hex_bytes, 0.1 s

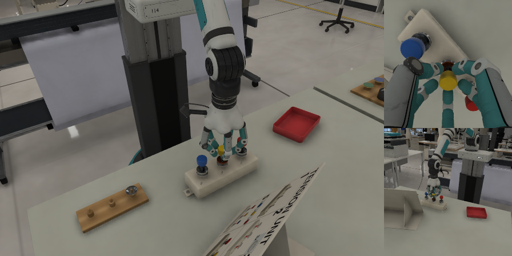R 60 522 574, 0 100 0, 90 0 43, 33, tips 0 -25 146, 23 -8 146, 15 20 146, -14 20 146, -23 -7 146. Camera 628, -3 61 79, 100 5 0

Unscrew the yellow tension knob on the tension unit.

8008008007FF7FFA90C87800800800800800800800800800800800800800800800
